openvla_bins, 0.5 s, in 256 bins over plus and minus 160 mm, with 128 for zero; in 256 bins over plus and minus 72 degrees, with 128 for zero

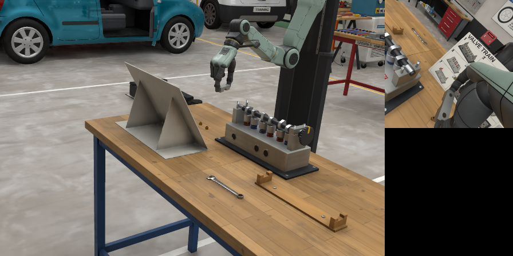R 127 -175 1904, -7 93 35, -59 25 -77, 44, tips 19 13 149, 19 97 150, 8 53 76, -13 51 67. Base. Camera 1549, 7 -93 -35

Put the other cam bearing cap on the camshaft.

167 134 62 126 151 137 63 128 128 128 128 128 128 128 128 128 128 128 128 128 128 128
